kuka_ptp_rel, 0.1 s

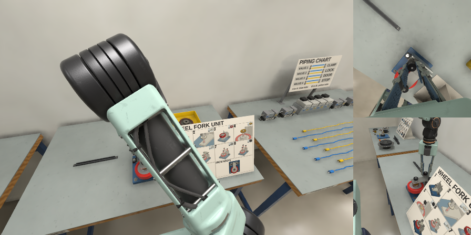R joints -46 35 -27 102 21 48 134, 476 211 130, 0 0 -100, 82 -57 0, 26. Torso joints 452. Base. Camera 2 116 716, 73 -17 -66, -23 -97 0

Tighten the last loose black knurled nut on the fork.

PTP_REL {A1 0.06, A2 0.05, A3 0.02, A4 -0.06, A5 0.02, A6 0.03, A7 -0.04}
GRIP(41.6)
